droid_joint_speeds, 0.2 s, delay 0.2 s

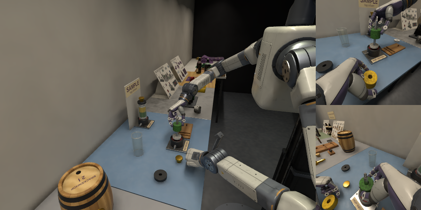R joints 51 46 -82 108 60 -29 49, 458 -21 140, -27 54 -80, 90 44 0, 27, tips 15 18 124, 15 75 125, 6 45 62, -10 43 56, -22 41 51. L joints -14 43 -36 117 34 -28 39, 326 89 32, -12 -59 -80, -98 21 0, 40, tips 15 -9 125, 15 -84 125, 6 -44 74, -10 -40 67, -21 -39 60. Torso joints 873. Base. Camera 283 722 608, 32 -85 -42, -94 -34 -4

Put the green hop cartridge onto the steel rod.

[-0.04, -0.02, -0.01, -0.05, -0.02, 0.04, -0.02, 0.88, 0.000, 0.000, 0.000, 0.000, 0.000, 0.000, 0.000, 0.000, 0.000, 0.000, 0.000, 0.000, 0.000, 0.000, 0.000, 0.00, 0.00, 0.00, 0.00, 0.00, 0.00, 0.00, 0.59, 0.000, 0.000, 0.000, 0.000, 0.000, 0.000, 0.000, 0.000, 0.000, 0.000, 0.000, 0.000, 0.000, 0.000, 0.000, 0.000, 0.000, 0.000, 0.00]
